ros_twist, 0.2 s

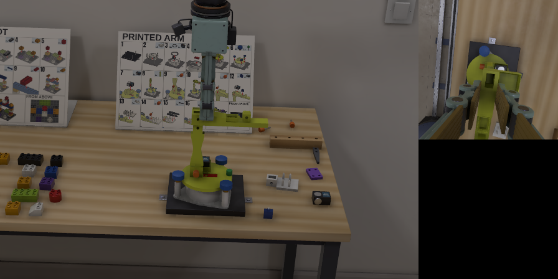R 827 -363 1066, 0 0 -100, -1 -100 0, 26. Base. Camera 836 1162 1813, -1 -88 -48, -100 -1 4

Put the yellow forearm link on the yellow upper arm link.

twist: {linear: {x: -0.001, y: 0.000, z: -0.053}, angular: {x: 0.00, y: 0.00, z: 0.00}}
gripper: {position: 0.012}
cmd_vel: {linear: {x: 0.000, y: 0.000}, angular: {z: 0.00}}
